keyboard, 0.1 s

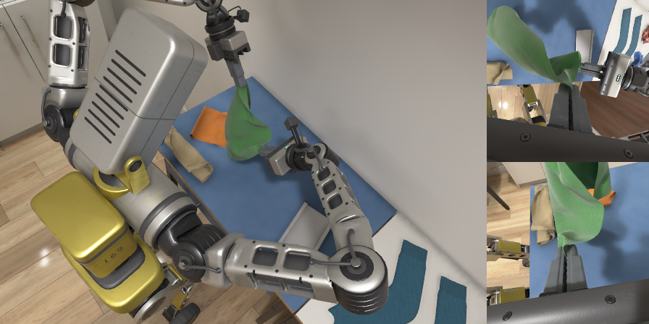R 142 758 502, -49 70 53, 73 0 68, 2. L 60 612 611, 41 83 -38, 53 -56 -64, 2. Base. Camera 1789, 9 85 52, 99 -11 0

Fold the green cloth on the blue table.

R> x1
